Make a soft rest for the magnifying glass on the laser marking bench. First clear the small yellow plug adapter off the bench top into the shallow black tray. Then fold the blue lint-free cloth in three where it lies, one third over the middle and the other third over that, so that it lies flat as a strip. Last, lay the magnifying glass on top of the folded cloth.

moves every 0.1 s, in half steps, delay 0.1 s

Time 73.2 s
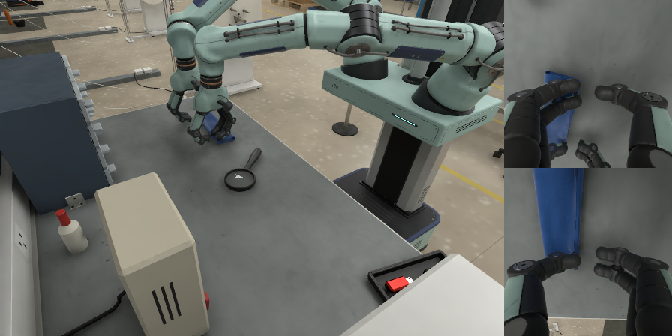C538 R450629484500600500413500451021t500477659i515521660m485521660e521518518 L470628449492600500431495428021t500522659i515479661m485479660e563548441

R497490497 L499486493500500503500
R500488500 L508480490500498500500
R501484499 L513472485
R503478497 L525462477500492500500e519456458
R506472495500502500500 L538458468501488499500
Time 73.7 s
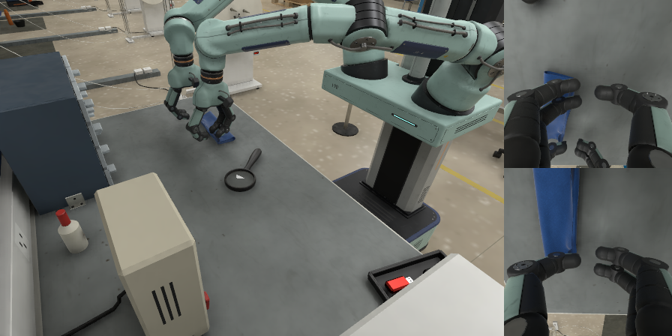C538 R449625484500600500413500451021t500477659i515521660m485521660e522517518 L471622446490600499432493427021t500522659i515479661m485479660e566540435

R509470492500506500500 L556456458502480496500
R513470491500510500500 L569460451502474496500
R518472490500514500500 L579464445503470494500
R520474487500518500500 L587466441503468494500
R523474484500520500500 L591466439502466493500
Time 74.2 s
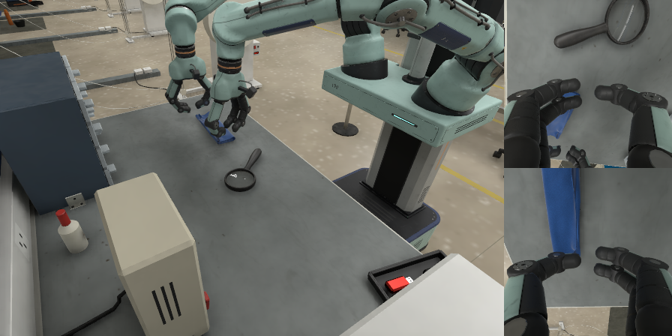C538 R452618482500600500410500457021t500477659i515521660m485521660e525513518 L485613436492600498447495415021t500522659i515479661m485479660e576525421

R523474484500520500500 L591466439502466493500e567444442
R523476484500520500500 L587466441503466492500
R523478484500522500500 L582468442505468493500
R520480487500518500500 L572472451503472494500
R518482490500514500500 L560476459500478494500
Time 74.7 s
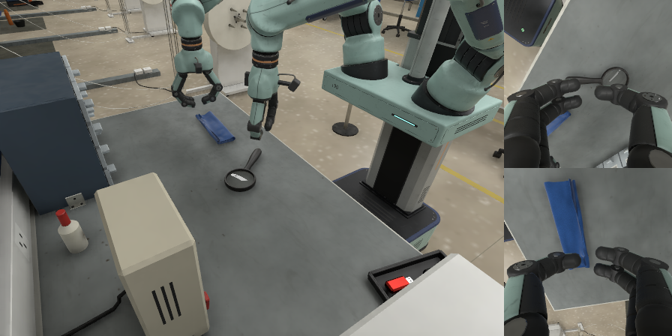C538 R458612478500600500403500475021t500477659i515521660m485521660e530506516 L509604420497600499475498403021t500522659i515479661m485479660e595509407

R512488492500510500500 L544484471500484494500
R507492493500506500500 L526490482502488496500
R503496497501504499500 L515496489
hold
hold
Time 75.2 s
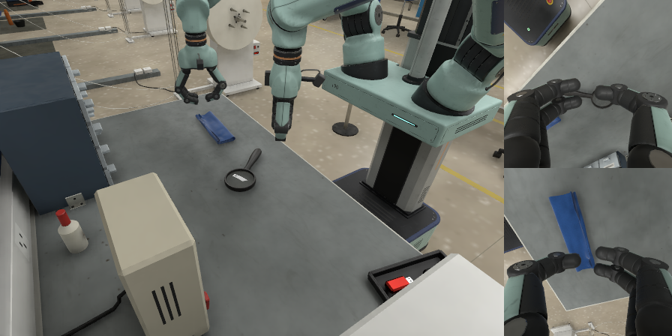C538 R461609476500600500401500484021t500477659i515521660m485521660e533504515 L519600413499600500489500401021t500522659i515479661m485479660e604503403

L499498501
hold
hold
R506502492500502500500i500501500 L506498495
R515502481499506501500t500496500i500504500m500504500 L515494489
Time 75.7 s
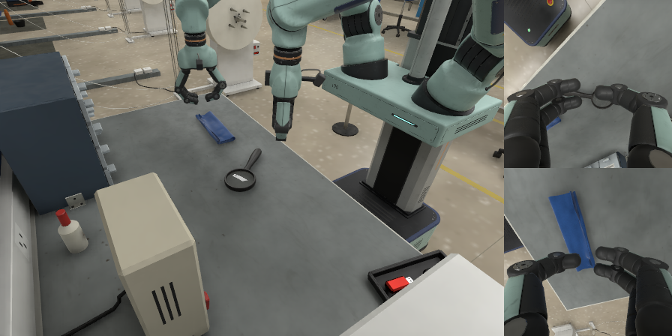C538 R461609476500600501401500484021t500477659i515521660m485521660e533504514 L519600413500600500488500401021t500522659i515479661m485479660e604503403

R527502465499510501500t500493500i500508500m500507500 L525488480
R538504452500514500500t500492500i500508500m500508500 L537484472
R548508437501520499500 L549480464
R556510425500524500500 L557474456
R564508415500526500500 L563470451
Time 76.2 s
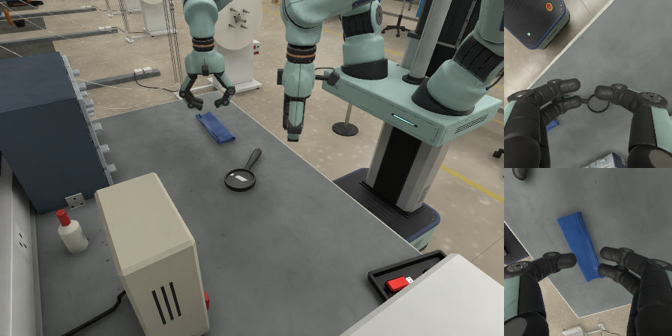C538 R469610466500600500400500495036t500470659i515529660m485528660e537504509 L527597408500600500488500401021t500522659i515479661m485479660e611499401

R567508413500528500500 L566470451
R565510411499528499500e546510440 L566470451
R564512413499528501500e545512443 L566472451
R564512415499526501500e541516447 L566470451
R559516422500522500500e536520451 L566470451
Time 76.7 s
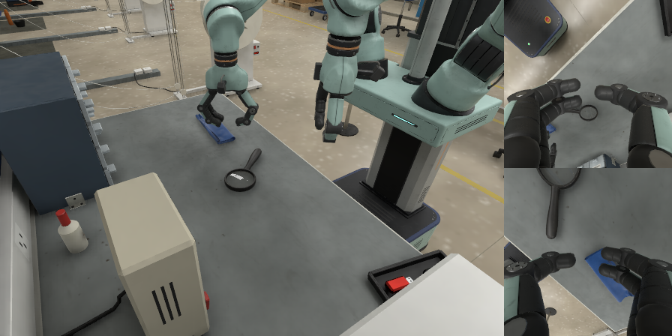C538 R488613441500600500403500523038t500469659i515529660m485529660e551506492 L546588394499600500488500401021t500522659i515479661m485479660e632489399

R550520430499518499500 L563472451
R544526441499514499500 L560474453
R533526456 L553478460
R524524470499504501500 L543480470
R512518481 L529486479
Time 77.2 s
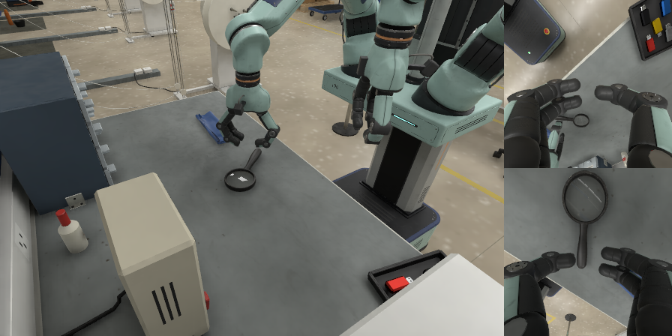C538 R500619426500600500406500535038t500469659i515529660m485529660e557512483 L562582382499600500488500401021t500522659i515479661m485479660e645483401

R506514489 L519492485
hold
L501498499
hold
hold
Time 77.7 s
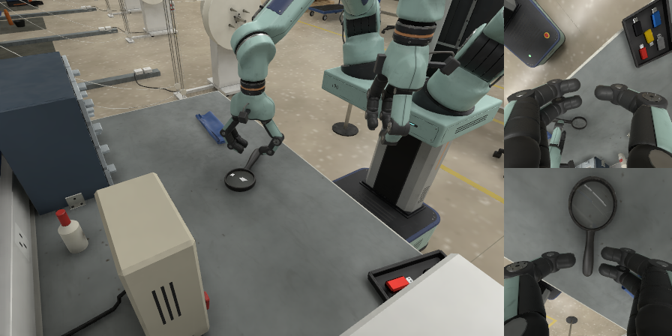C538 R501621424500600499407500536038t500469659i515529660m485529660e557513482 L565580380500600500488500401021t500522659i515479661m485479660e647483402

hold
R500506500501502499500 L500500500
R499514501
R499526501500504500500
R499530501500504500500
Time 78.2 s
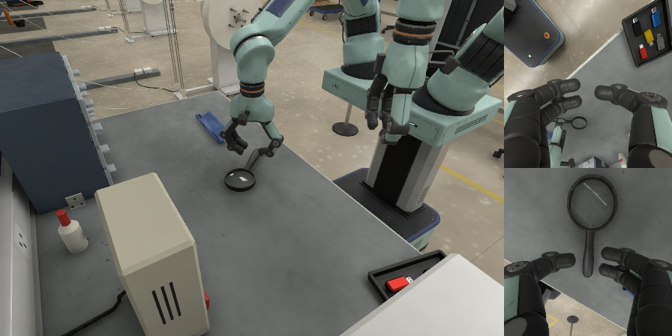C538 R501623424500600500407500537038t500469659i515529660m485529660e557514481 L565580380500600500488500401021t500522659i515479661m485479660e647483402

R499530501
R499526499
R500526500
R501522501
R501516501
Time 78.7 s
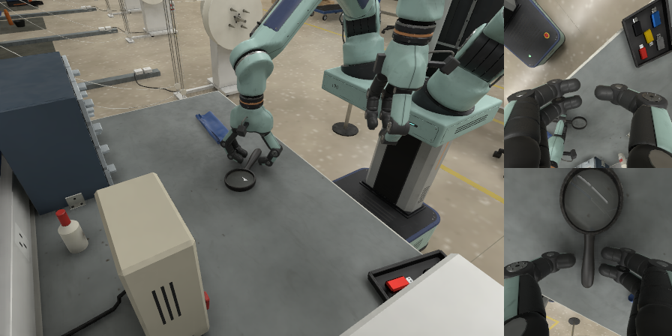C538 R501631424500600500408500538038t500469659i515529660m485529660e555518479 L565580380500600500488500401021t500522659i515479661m485479660e647483402

R500510500
hold
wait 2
Rt500505500i500497500m500497500
Rt500507500i500495500m500495500
hold
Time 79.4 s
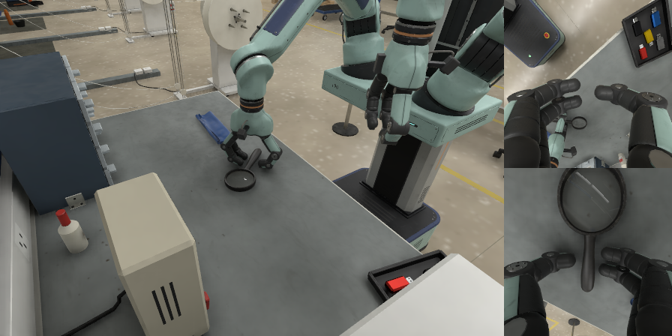C538 R501633424500600500408500538035t500471659i515528660m485528660e555519479 L565580380500600500488500401021t500522659i515479661m485479660e647483402

Ri500495500m500495500
Ri500495500m500495500
Rt500501500i500495500m500495500
Rt500502500i500495500m500495500
Rt500503500i500495500m500501500
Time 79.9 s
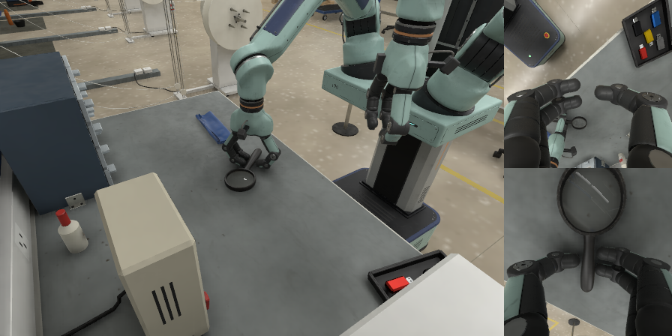C538 R501633424500600500408500538023t500476659i515521660m485522660e555519479 L565580380500600500488500401021t500522659i515479661m485479660e647483402

Rt500504500i500495500
Rt500499500i500495500
R500502500t500499500i500499500m500499500
Rt500505497i500496498m500494498
Rt500512494i500493496m500490496
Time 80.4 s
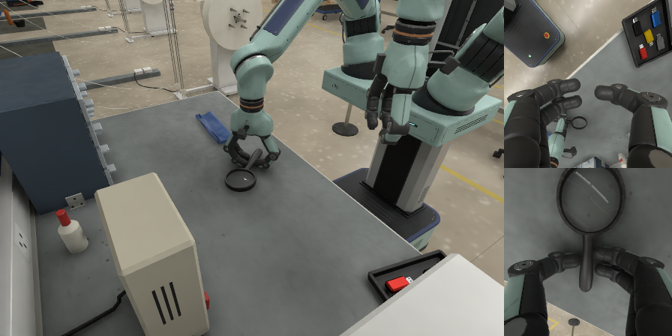C538 R501633424500600500408500538020t500477659i515516660m485522660e555519479 L565580380500600500488500401021t500522659i515479661m485479660e647483402

R500502500t500515492i500489494m500488494
R500502500m500490495
Rt500513493i500488494m500488495
hold
R500502500
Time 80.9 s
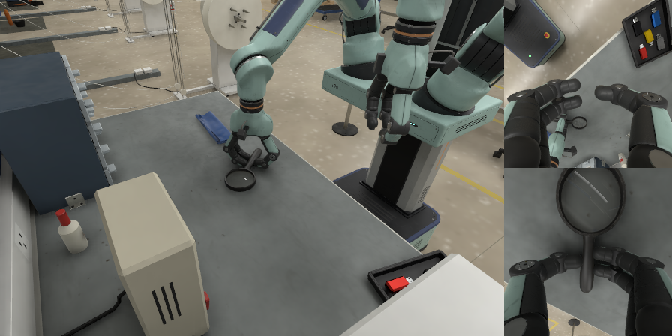C538 R501633424500600500408500538014t500481657i515516659m485519659e555520479 L565580380500600500488500401021t500522659i515479661m485479660e647483402

Rm500489495
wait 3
R500498503
R498492504
R495482507
R494472511
R491464517
R488460522500496500500
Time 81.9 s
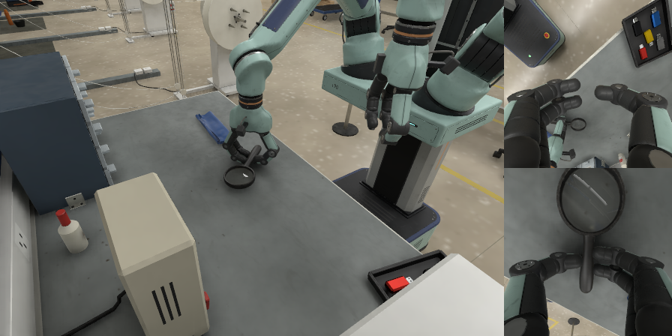C538 R500629426500600500408500538014t500480658i515516659m485519659e555516481 L565580380500600500488500401021t500522659i515479661m485479660e647483402

R481464530500490500500
R477470540500484500500
R471478548499478499500
R469486555499472499500
R464492562500466500500
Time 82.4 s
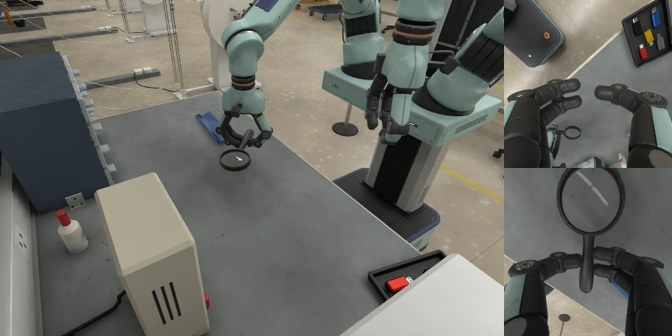C538 R494622434500600500404500528014t500480658i515516659m485519659e552510487 L565580380500600500488500401021t500522659i515479661m485479660e647483402

R464496565500464500500
R461498565500464500500
R461498565499464499500
R463496566499464499500
R461496567499462501500
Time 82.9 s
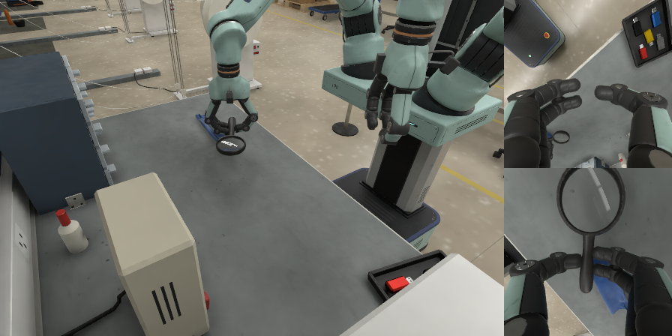C538 R484621450501600500400501496014t500480658i515516659m485519659e543506499 L565580380500600500488500401021t500522659i515479661m485479660e647483402

R463496566499462501500
R461498565500464500500
R463500563500468500500
R466504558499472499500
R470508554499480499500
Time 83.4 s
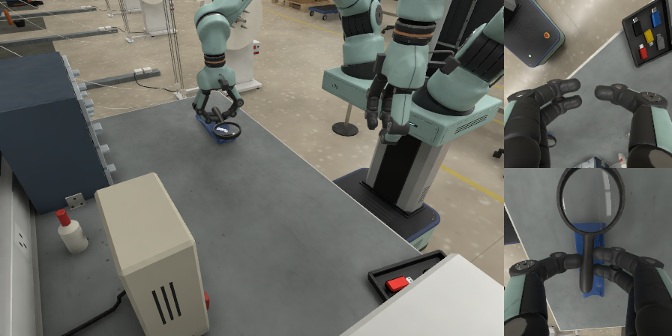C538 R474620468501600499407500463014t500480658i515516659m485519659e535504512 L565580380500600500488500401021t500522659i515479661m485479660e647483402

R472512550500486500500
R478512539500490500500
R483512529
R488510519
R492508512
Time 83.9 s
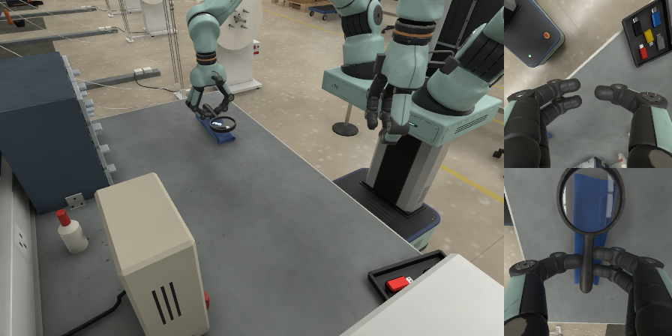C538 R467623479501600499413501451014t500480658i515516659m485519659e530505519 L565580380500600500488500401021t500522659i515479661m485479660e647483402

hold
hold
hold
R501502501499500501500
R500506500
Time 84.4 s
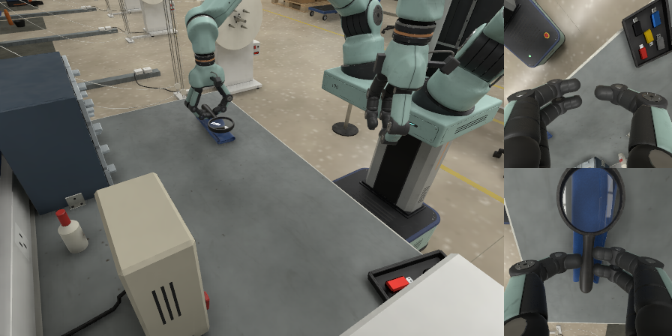C538 R466624480501600499412501452014t500480658i515516659m485519659e529506519 L565580380500600500488500401021t500522659i515479661m485479660e647483402

R500508500
R499510499
R500512500500498500500
R499512501
R499510501
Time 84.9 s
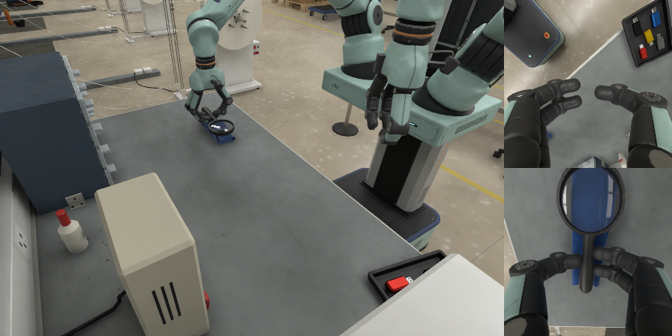C538 R466627480501600499413500451014t500480658i515516659m485519659e528507519 L565580380500600500488500401021t500522659i515479661m485479660e647483402

R500510500
R501510499
R501512499
R500512500
R500510500
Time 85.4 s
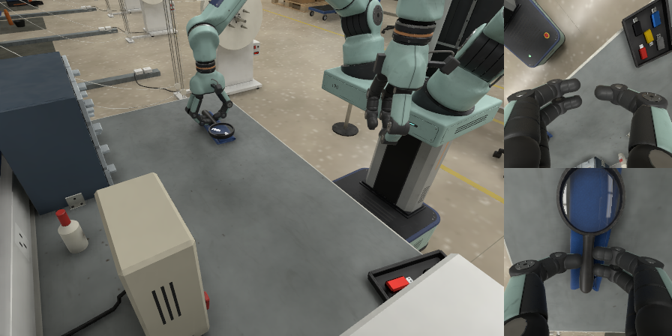C538 R466630480501600499413500451014t500480658i515516659m485519659e527508519 L565580380500600500488500401021t500522659i515479661m485479660e647483402

R500508500
R500508500
R500506500
hold
R500500500
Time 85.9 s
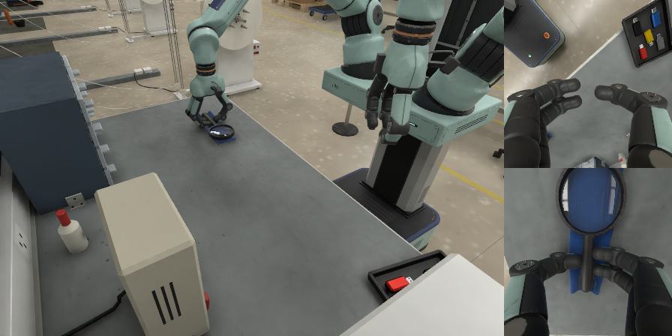C538 R466632480501600498413500451014t500480658i515515659m485519659e527510518 L565580380500600500488500401021t500522659i515479661m485479660e647483402

R500498500
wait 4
Rt500512494i500490496m500490496
Rt500504497i500499498m500497498
Rt500495500i500508500m500505500
Rt500491501i500511501m500508501
Rt500491501i500512501m500509501
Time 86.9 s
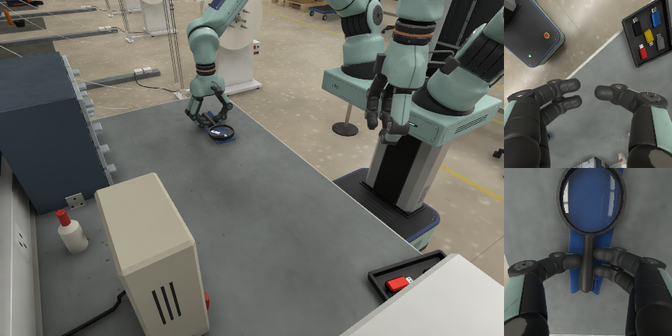C538 R466632480501600498413500451019t500478658i515519659m485521659e527509518 L565580380500600500488500401021t500522659i515479661m485479660e647483402

Ri500507501m500506501
Rt500498500i500503500m500502500
hold
R500498500i500499500
R500496500
R500494500
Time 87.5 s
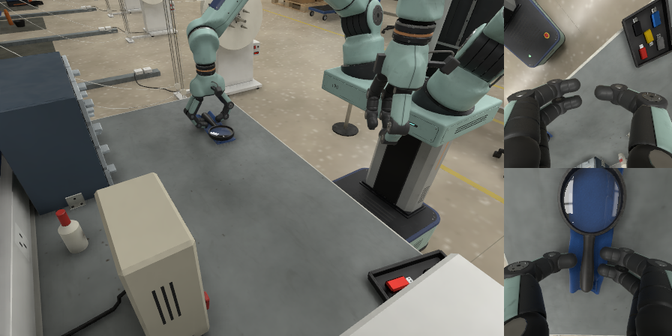C538 R466632480501600498413500451034t500471658i515528660m485527660e527509518 L565580380500600500488500401021t500522659i515479661m485479660e647483402

R501492501
R501484501
R500476500
R501468501
R504460504
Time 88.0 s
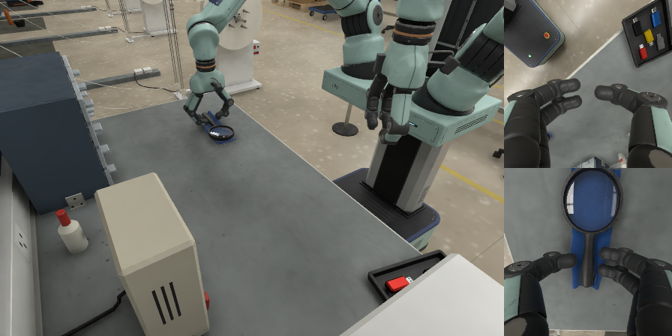C538 R466628480501600498413500451033t500471658i515527660m485527660e528507520 L565580380500600500488500401021t500522659i515479661m485479660e647483402

R511450509
R518446514
R526442523
R535438530
R541434536
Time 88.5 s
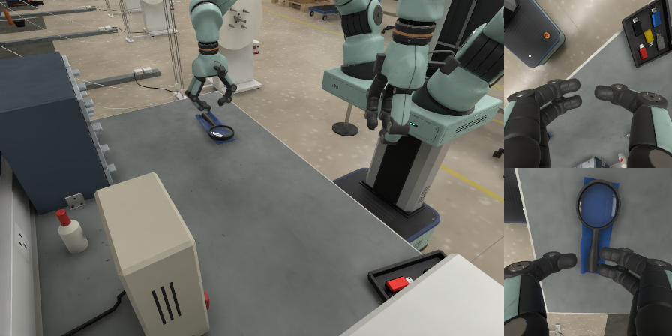C538 R470616483500600498413499451033t500471658i515527660m485527660e533498524 L565580380500600500488500401021t500522659i515479661m485479660e647483402

R545434538500500500500
R546436539
R546436539
R541442536
R534452529
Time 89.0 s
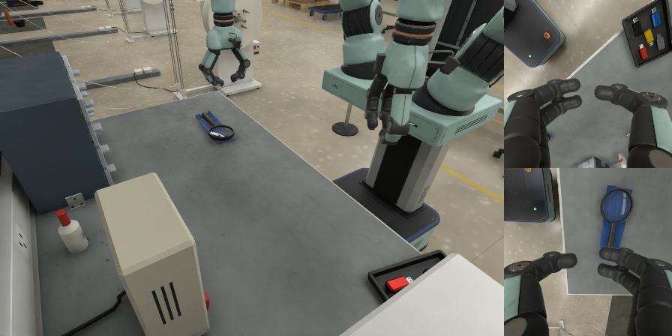C538 R482597494500600497413498451033t500471658i515527660m485527660e548481539 L565580380500600500488500401021t500522659i515479661m485479660e647483402

R524466521
R518476514
R510486508
hold
hold
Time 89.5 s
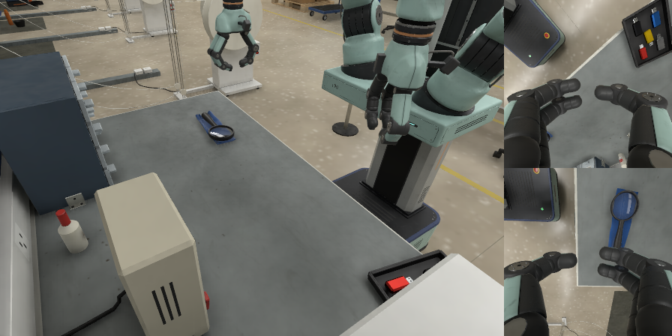C538 R487590499500600498413499451033t500471658i515527660m485527660e552478544 L565580380500600500488500401021t500522659i515479661m485479660e647483402

R500500500
hold
hold
hold
hold
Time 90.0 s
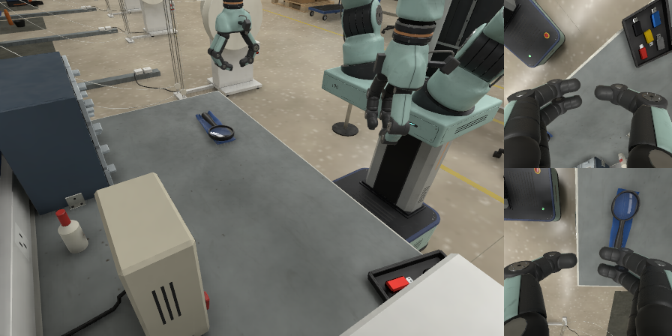C538 R487590499500600498413499451033t500471658i515527660m485527660e552478544 L565580380500600500488500401021t500522659i515479661m485479660e647483402

hold
hold
hold
hold
hold
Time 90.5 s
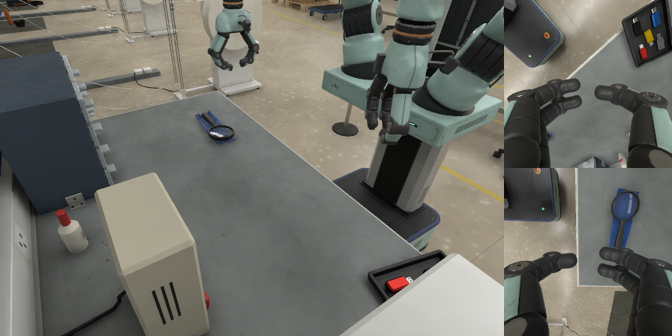C538 R487590499500600498413499451033t500471658i515527660m485527660e552478544 L565580380500600500488500401021t500522659i515479661m485479660e647483402

done
